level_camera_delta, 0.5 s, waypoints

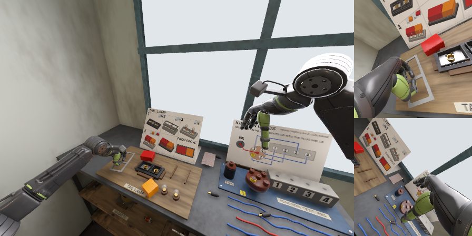R 257 214 342, 0 100 0, -1 0 100, 96, tips 15 -12 123, 21 106 124, 4 106 125, -13 107 122, -28 104 102. L -308 496 503, 1 100 0, -10 0 -99, 0, tips 17 -35 106, 19 -54 108, 6 -44 67, -10 -41 60, -22 -41 54. Base. Camera 558, 0 41 91, 100 0 0

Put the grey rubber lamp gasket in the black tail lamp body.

R500500500 L569499491503435498501t501497499i500503498m500500500r500500500l501500501 B500500500
